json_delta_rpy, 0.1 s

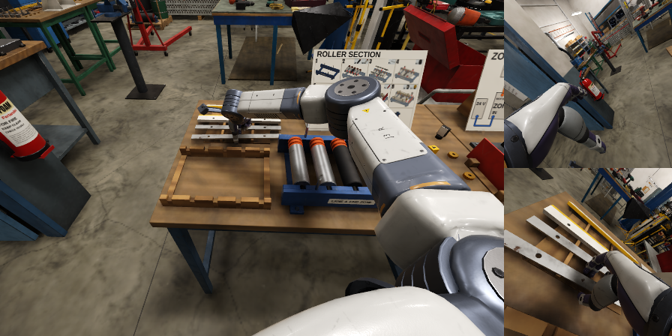R 741 -286 23, 1 0 -100, 87 -49 1, 40, tips 15 19 124, 24 74 125, 6 75 126, -10 40 66, -21 39 60. L 441 396 374, 42 0 -91, -91 0 -42, 96, tips 15 12 123, 21 -106 124, 4 -106 125, -13 -107 122, -28 -104 102. Base. Camera 121 -36 544, 61 -31 -72, -45 -89 0

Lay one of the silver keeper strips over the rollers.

{}
